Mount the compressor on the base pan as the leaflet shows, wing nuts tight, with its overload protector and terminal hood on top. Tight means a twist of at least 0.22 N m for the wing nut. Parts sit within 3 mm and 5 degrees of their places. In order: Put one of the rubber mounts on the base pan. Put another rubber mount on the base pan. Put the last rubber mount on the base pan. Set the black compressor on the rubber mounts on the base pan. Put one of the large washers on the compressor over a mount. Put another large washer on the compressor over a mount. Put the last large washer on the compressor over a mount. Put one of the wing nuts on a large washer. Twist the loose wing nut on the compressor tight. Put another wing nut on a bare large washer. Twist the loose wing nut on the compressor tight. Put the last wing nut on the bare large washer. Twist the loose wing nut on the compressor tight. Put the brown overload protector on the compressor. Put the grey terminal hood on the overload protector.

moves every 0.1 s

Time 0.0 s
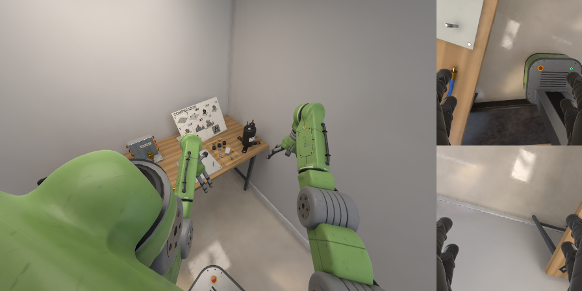C544 R575630356499600500423499564126t518426647i518574647m482574647r482426647e559585283 L469658352499600500580501440126t518574647i518426647m482426647r482574647e465615277

R500499498 L500499498
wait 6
B501500501
B504498506
B509496514
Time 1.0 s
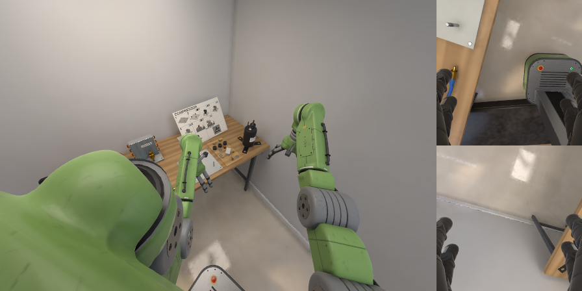C544 R575629356499600500423499564126t518426647i518574647m482574647r482426647e559585283 L469658352499600500580501440126t518574647i518426647m482426647r482574647e466615277

B514493523
B520491531
L502500500 B525489538
B529488545
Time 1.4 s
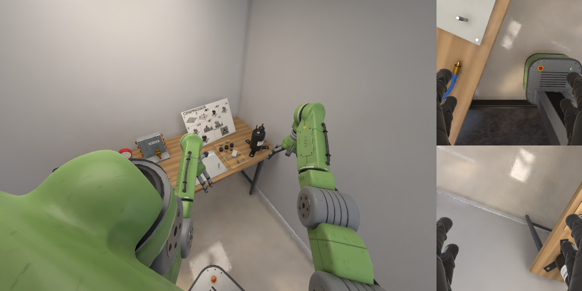C544 R575630356499600500423499564126t518426647i518574647m482574647r482426647e559585282 L469658352499600500580501440126t518574647i518426647m482426647r482574647e465615277

B533486552
B537485558
B541484564
B544482569
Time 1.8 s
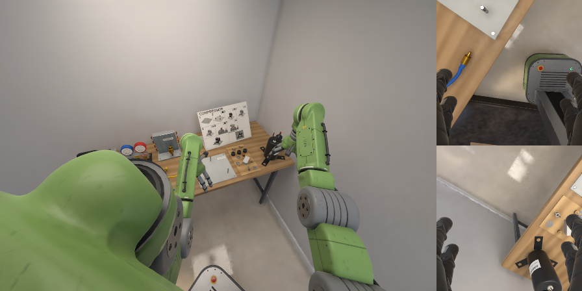C544 R575629357499600500423499564126t518426647i518574647m482574647r482426647e558585281 L469658352499600500580501440126t518574647i518426647m482426647r482574647e465615277

B547481573
B550481577
B552480580
B552479581
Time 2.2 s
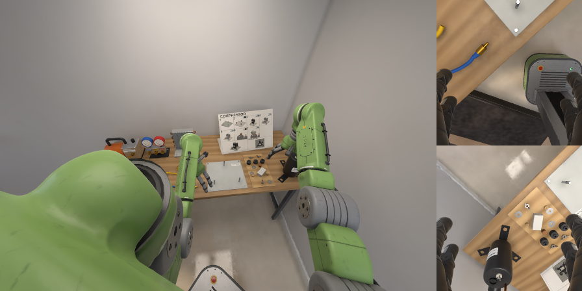C544 R575630356499600500423499564126t518426647i518574647m482574647r482426647e558585280 L469658352499600500580501440126t518574647i518426647m482426647r482574647e464615277

B553479582
B554480583
B554480584
B552480582
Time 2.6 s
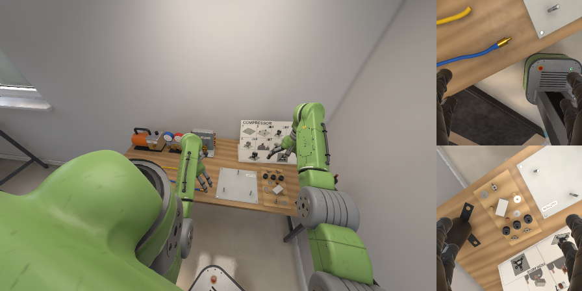C544 R575630356499600500423499564126t518426647i518574647m482574647r482426647e557585280 L469658352499600500580501440126t518574647i518426647m482426647r482574647e464615277

B551480579
B550480577
B547481573
B545482570
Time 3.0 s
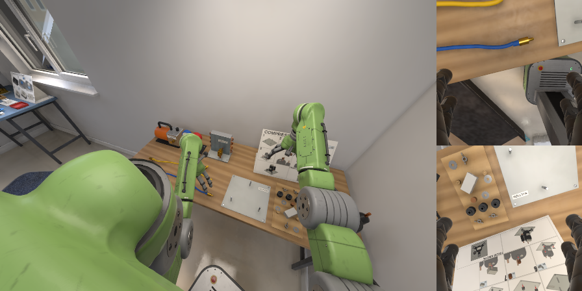C544 R574630356499600500423499564126t518426647i518574647m482574647r482426647e557585280 L469658352499600500580501440126t518574647i518426647m482426647r482574647e464615276

B541484564
B538485559
B534486553
B529487546
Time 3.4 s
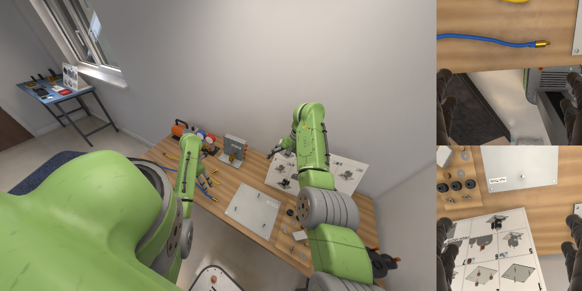C544 R574630356499600500423499564126t518426647i518574647m482574647r482426647e558585281 L469658352499600500580501440126t518574647i518426647m482426647r482574647e464615276

B525489539
B520491532
B515493524
B510496515
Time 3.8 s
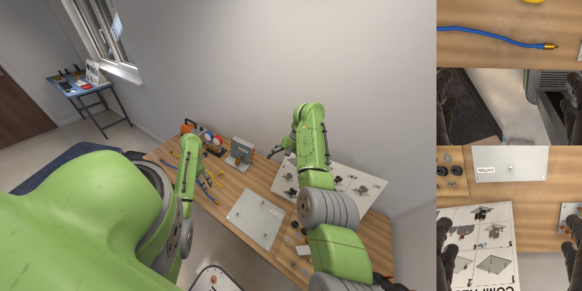C544 R574630356499600500423499564126t518426647i518574647m482574647r482426647e558585283 L468658352499600500580501440126t518574647i518426647m482426647r482574647e464615276

B505498508
hold
hold
hold
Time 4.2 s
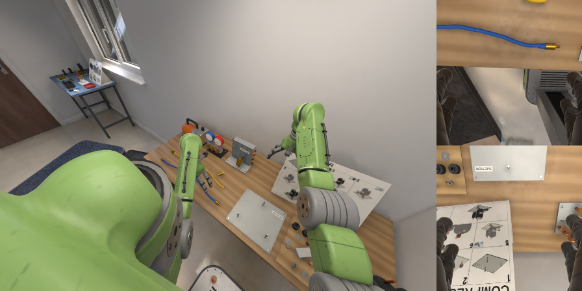C544 R575629356499600500423499564126t518426647i518574647m482574647r482426647e559585283 L469658352499600500580501440126t518574647i518426647m482426647r482574647e465615277

hold
hold
hold
hold
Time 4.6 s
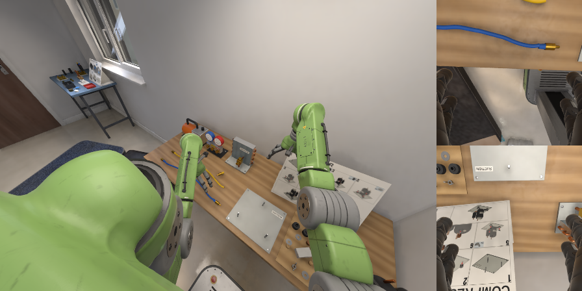C544 R575630356499600500423499564126t518426647i518574647m482574647r482426647e559585283 L469658352499600500580501440126t518574647i518426647m482426647r482574647e465615277

hold
hold
R502505491500495500500t500504500i500496500m500496500r500504500
R506514485500489500500t500509500i500491500m500491500r500509500
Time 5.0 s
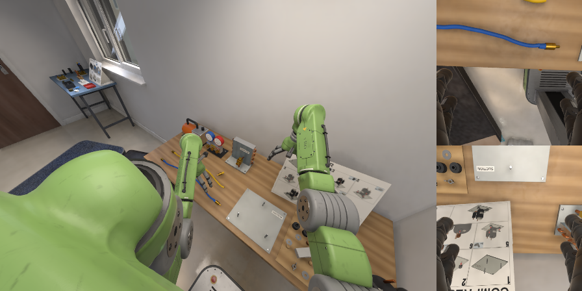C544 R575631354499600500420499560126t518429647i518571647m482571647r482429647e559586282 L469658352499600500580501440126t518574647i518426647m482426647r482574647e465615277

R510524478500483500500t500512500i500488500m500488500r500511500
R512531473500478500500t500510500i500489500m500489500r500511500
R514537467500474500500t500507500i500489500m500489500r500511500
R516539464500471500500t500505500i500489500m500489500r500511500
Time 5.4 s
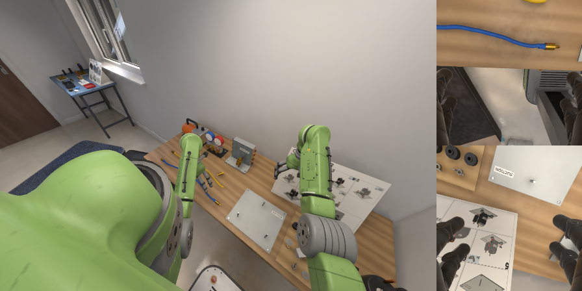C544 R581646343499600500404499528100t518441647i518557647m482557647r482443647e560600272 L469658352499600500580501440126t518574647i518426647m482426647r482574647e465615277

R516541464500470500500t500505500i500489500m500489500r500511500
R516543464499470500500t500506500i500489500m500489500r500511500
R518544465499470500500t500507500i500489500m500489500r500511500
R518543466500470500500t500508500i500489500m500489500r500511500
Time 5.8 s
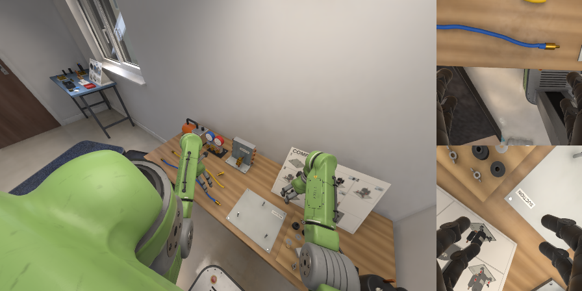C544 R589664329499600499401499483079t518449647i518544647m482544647r482456647e561614259 L469658352499600500580501440126t518574647i518426647m482426647r482574647e465615277

R516543466500470500500t500509500i500489500m500489500r500511500
R514543465500471500500t500509500i500488500m500488500r500512500
R512540467500474500500t500509500i500488500m500488500r500512500
R511535471500478499500t500509500i500487500m500487500r500513500
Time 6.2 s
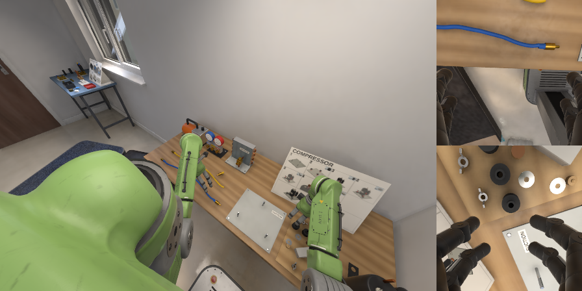C544 R594683315499600499417498445054t518460647i518530647m482530647r482470647e561624246 L469658352499600500580501440126t518574647i518426647m482426647r482574647e465615277

R509528479500485499500t500512500i500494500m500494500r500506500
R505520487500491500500t500512500i500494500m500494500r500506500
R502511494500496500500t500513500
Rt500504499i500491498m500491498r500509498
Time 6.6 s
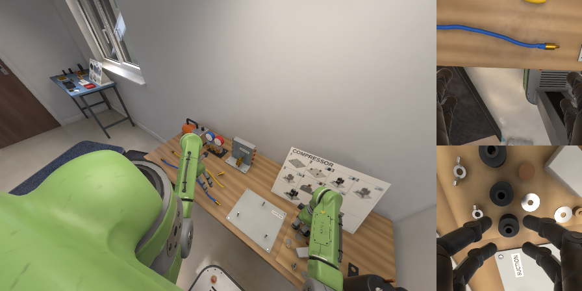C544 R596690311499600499424499435032t518475647i518523647m482523647r482477647e561628241 L469658352499600500580501440126t518574647i518426647m482426647r482574647e465615277

Rt500511496i500481493m500481493r500519493
Rt500503499i500497499m500497499r500503499
Rt500502501i500506502m500506502r500494502
Rt500498502
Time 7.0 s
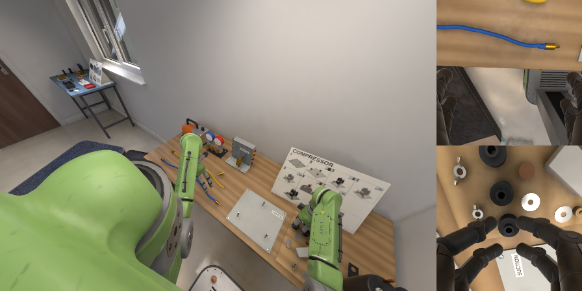C544 R596690311499600499424499435020t518479646i518516645m482516645r482484645e561628241 L469658352499600500580501440126t518574647i518426647m482426647r482574647e465615277

R500499498
Rr500498500
Ri500501500m500501500
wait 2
R498505499
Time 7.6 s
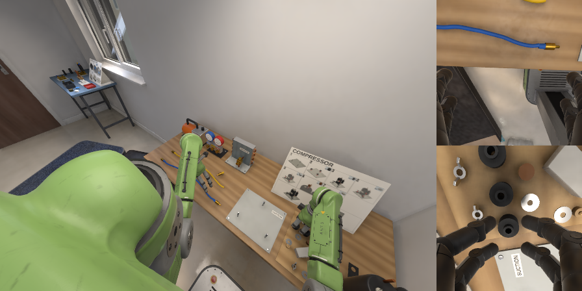C544 R596690310499600499424499435028t518478647i518522647m482522647r482478646e560628241 L469658352499600500580501440126t518574647i518426647m482426647r482574647e465615277

R497511500
R498514500
R499514500
R500512500
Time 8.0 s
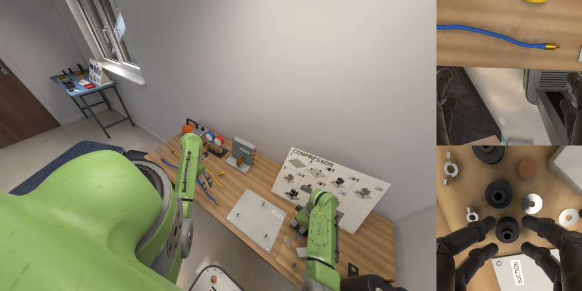C544 R596695311499600498424499435028t518478647i518522647m482522647r482478646e560630241 L469658352499600500580501440126t518574647i518426647m482426647r482574647e465615277

R500508500
hold
hold
hold
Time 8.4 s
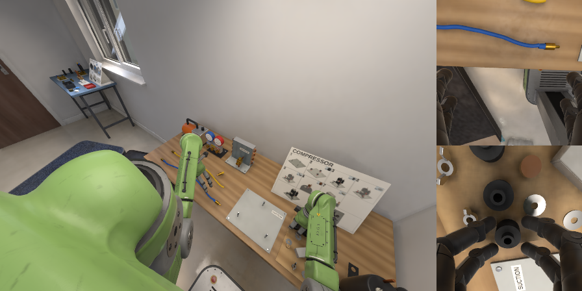C544 R595698311499600499424499435028t518478647i518522647m482522647r482478646e560630242 L469658352499600500580501440126t518574647i518426647m482426647r482574647e465615277

Rt500505500i500494500m500494500r500505500
hold
Rt500505500
Rt500505500i500495500m500495500r500505500
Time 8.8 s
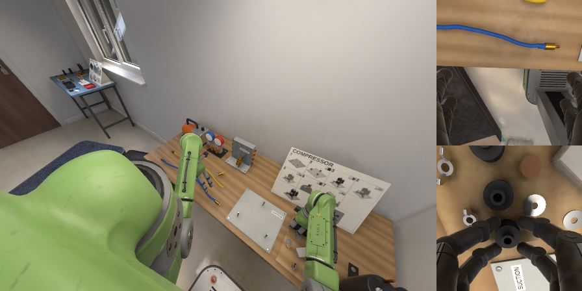C544 R595698311499600499424499435017t518484647i518516647m482516647r482483646e560630242 L469658352499600500580501440126t518574647i518426647m482426647r482574647e465615277

Rt500503499i500495498m500495498r500504499
Rt500510496i500484494m500484494r500515494
Rt500501500i500498500m500498500r500501500
Rt500505498i500494498m500493498r500507498
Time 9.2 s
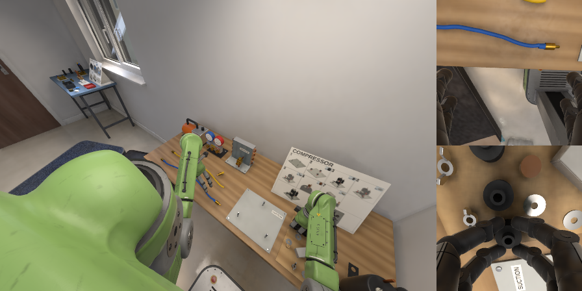C544 R595698311499600499424499435006t519488645i518510645m482510645r482488645e560630242 L469658352499600500580501440126t518574647i518426647m482426647r482574647e465615277

Rt500510496i500488495m500487495r500513495
Ri500486494m500486494r500514494
R499495499t500507498i500490496m500490496r500510496
R497487498t499504499i500494498m500494497r500506498
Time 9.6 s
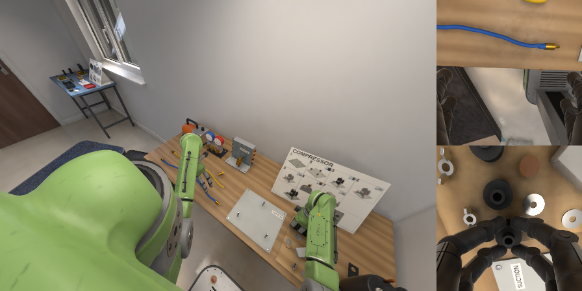C544 R595697311499600499424499435004t519489645i518509645m482509645r482489645e560630241 L469658352499600500580501440126t518574647i518426647m482426647r482574647e465615277

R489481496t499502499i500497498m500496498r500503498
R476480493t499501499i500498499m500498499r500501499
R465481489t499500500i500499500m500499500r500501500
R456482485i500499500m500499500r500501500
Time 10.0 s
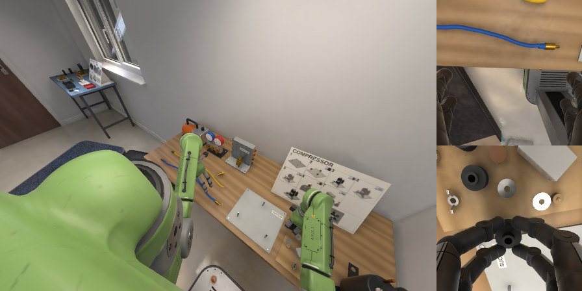C544 R584688308500600499424500435007t518488646i518511646m482511646r482488646e555630236 L469658352499600500580501440126t518574647i518426647m482426647r482574647e465615277

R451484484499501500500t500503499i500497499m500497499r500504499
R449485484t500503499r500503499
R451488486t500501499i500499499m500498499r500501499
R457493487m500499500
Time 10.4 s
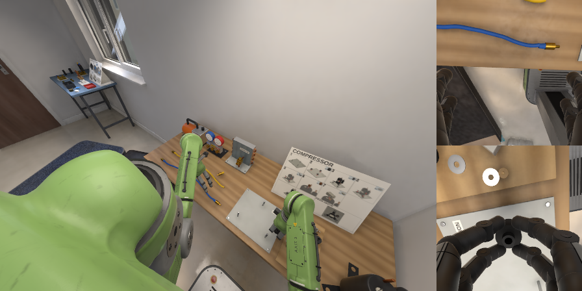C544 R563682302501600499423500436007t519488646i518511645m482511646r482488645e548631227 L469658352499600500580501440126t518574647i518426647m482426647r482574647e465615278

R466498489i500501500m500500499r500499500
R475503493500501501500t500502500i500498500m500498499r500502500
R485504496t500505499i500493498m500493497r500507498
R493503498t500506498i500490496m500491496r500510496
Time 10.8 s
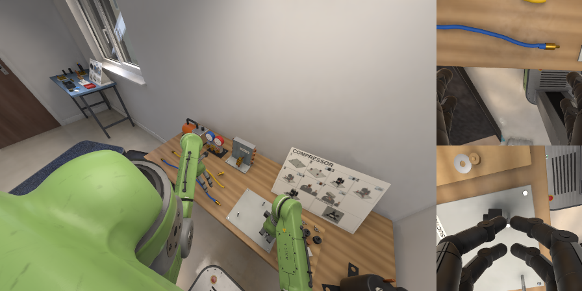C544 R554683299500600499423499437000t519491645i518507645m482507644r482491644e545633223 L469658353499600500580501440126t518574647i518426647m482426647r482574647e465615278

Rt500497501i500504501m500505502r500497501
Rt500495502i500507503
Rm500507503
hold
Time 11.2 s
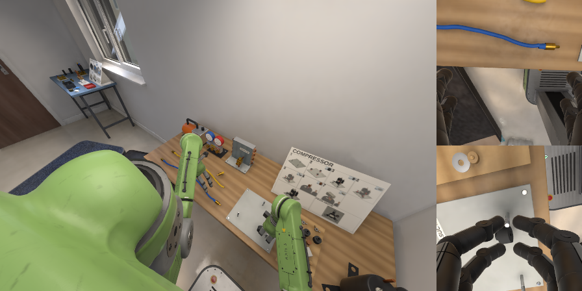C544 R553683299500600499423499437009t519487646i518512647m482513646r482487646e545633223 L469658352499600500580501440126t518574647i518426647m482426647r482574647e465615277

Rr500499501
Ri500501500
hold
hold
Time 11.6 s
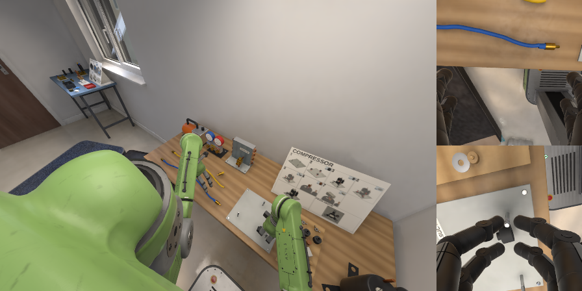C544 R553683299500600499423499437010t519487647i518513647m482513647r482486647e545633223 L469658352499600500580501440126t518574647i518426647m482426647r482574647e465615277

hold
hold
hold
R500500500500493500500t500499500i500501500m500501500r500499500
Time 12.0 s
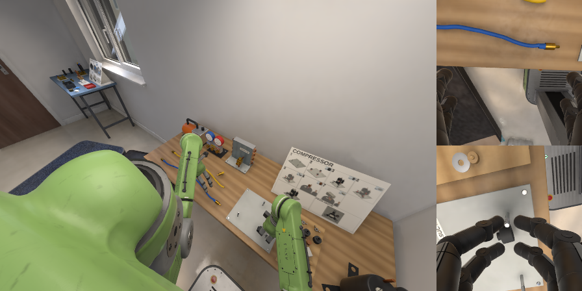C544 R553683299500600499423499436010t519487647i518513647m482513647r482486647e545633223 L469658352499600500580501440126t518574647i518426647m482426647r482574647e465615277

R501500502499484501500t500493500i500507500m500507500r500494500
R501500505499475501500t500488500i500512500m500512500r500488500
R500500507499468501500t500486500i500514500m500514500r500486500
R499500507499462502500
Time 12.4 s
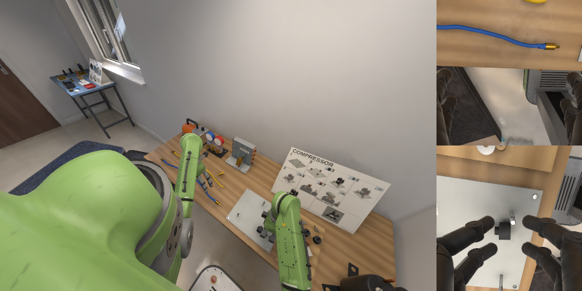C544 R553684302499600497455497411035t519474647i518525647m482525647r482475647e545631226 L469658352499600500580501440126t518574647i518426647m482426647r482574647e465615278

R500499508499458503500
R500500508499457504500
R500501508499457504500
R500502508499459504500
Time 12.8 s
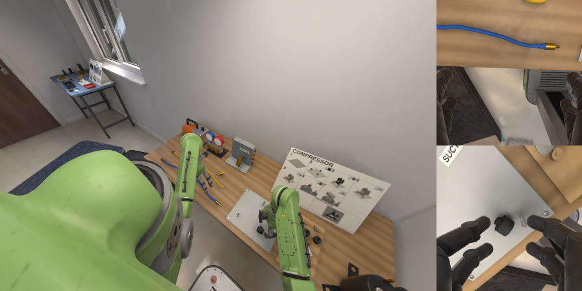C544 R553684306497600493518494402041t519471647i518529647m482528647r482471647e546627232 L469658352499600500580501440126t518574647i518426647m482426647r482574647e465615277

R500503508499462504500e502488514 Le500501500
R499503507500467504500
R499503506501470504500
R499504504500474504500
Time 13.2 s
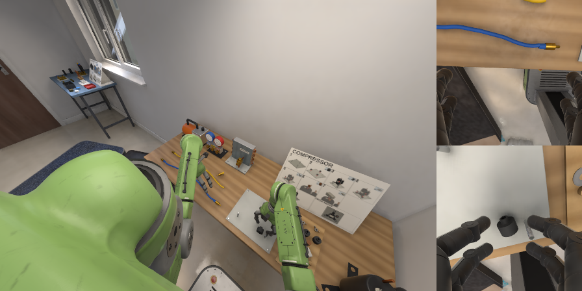C544 R552687309495599490563495422041t519471647i518529647m482528647r482471647e547624238 L469659352499600500580501440126t518574647i518426647m482426647r482574647e465616277

R499504503500477503500
R499505502501482503500
R499506501501486503500
R500504500500492501500
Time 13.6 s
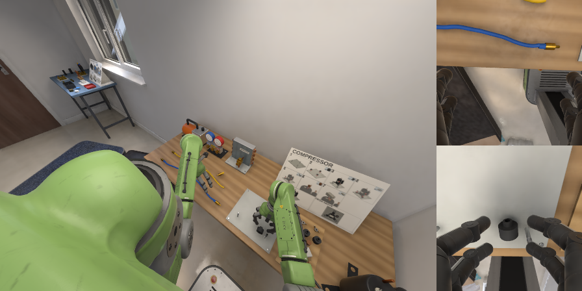C544 R551689310493599488580498440041t519471647i518529647m482528647r482471647e547623241 L469659352499600500580501440126t518574647i518426647m482426647r482574647e465616277

hold
hold
hold
R499506500501498501500
R498514501501497501500
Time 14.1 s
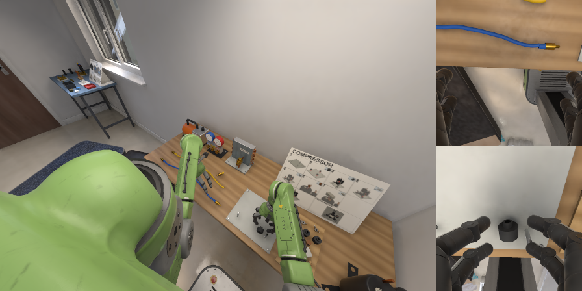C544 R551691310493599488581498442041t519471647i518529647m482528647r482471647e547623241 L469659352499600500580501440126t518574647i518426647m482426647r482574647e465616277

R498519500501498500500
R499519498
R500515498
R500511499
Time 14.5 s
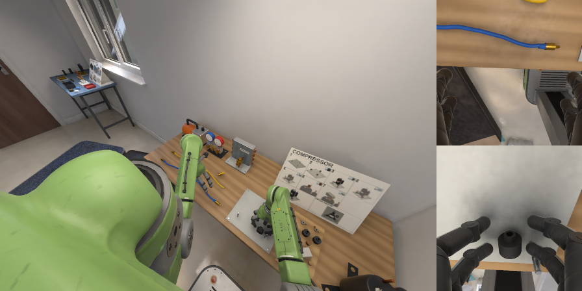C544 R550698310494599488583499444041t519471647i518529647m482528647r482471647e547626241 L469659352499600500580501440126t518574647i518426647m482426647r482574647e465616277

R500506499500500500500
hold
hold
hold
Rt500506500i500495500m500495500r500505500
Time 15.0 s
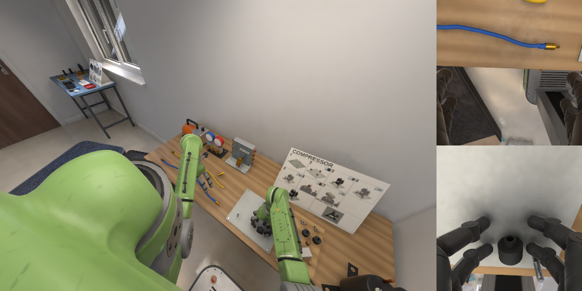C544 R550700311494599488583499444041t519471647i518529647m482528647r482471647e547626242 L469659352499600500580501440126t518574647i518426647m482426647r482574647e465616277

Rt500510500
Rt500505500i500495500m500495500r500505500
Rt500505500i500495500m500495500r500505500
Ri500495500m500495500r500505500
